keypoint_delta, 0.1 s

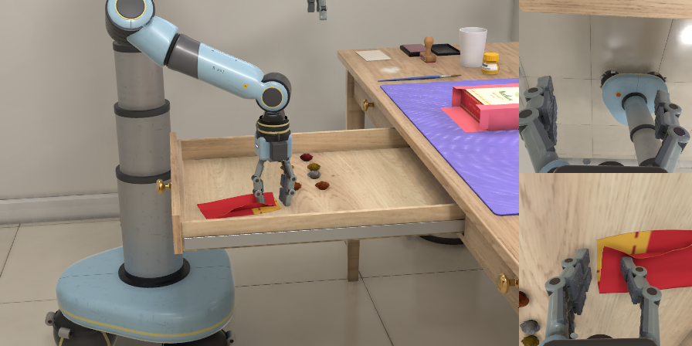R 12 690 1646, -2 100 -1, -96 -2 -28, 38. L 157 459 2422, 0 100 0, 10 0 -99, 104. Camera 1355, -1 36 93, 100 2 0

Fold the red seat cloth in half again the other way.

R499505500496501500505501503 L501500499500500500500500500
